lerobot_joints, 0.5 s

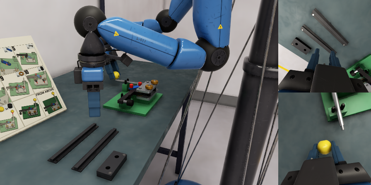R joints -15 28 59 3 -108 -162, 498 -90 56, -36 -5 -93, 3 100 -7, 38. L joints 35 -15 125 0 -110 -1, 287 361 115, 0 0 -100, 57 -82 0, 32. Torso joints 819. Base. Camera -40 794 379, 39 -84 -37, -90 -43 3
{"right_j1.pos": -15.4, "right_j2.pos": 27.6, "right_j3.pos": 59.3, "right_j4.pos": 2.6, "right_j5.pos": -107.8, "right_j6.pos": -161.9, "right_grip.pos": 40, "left_j1.pos": 35.2, "left_j2.pos": -15.2, "left_j3.pos": 125.4, "left_j4.pos": 0.1, "left_j5.pos": -109.9, "left_j6.pos": -0.5, "left_grip.pos": 34, "t1.pos": 819.0, "forward.pos": 0.0, "left.pos": 0.0, "turn_left.pos": 0.0}

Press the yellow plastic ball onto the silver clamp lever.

{"right_j1.pos": -18.5, "right_j2.pos": 34.5, "right_j3.pos": 45.4, "right_j4.pos": 7.3, "right_j5.pos": -106.5, "right_j6.pos": -163.6, "right_grip.pos": 1, "left_j1.pos": 35.2, "left_j2.pos": -15.2, "left_j3.pos": 125.4, "left_j4.pos": 0.1, "left_j5.pos": -109.9, "left_j6.pos": -0.6, "left_grip.pos": 34, "t1.pos": 819.0, "forward.pos": -0.1, "left.pos": 0.1, "turn_left.pos": 0.0}
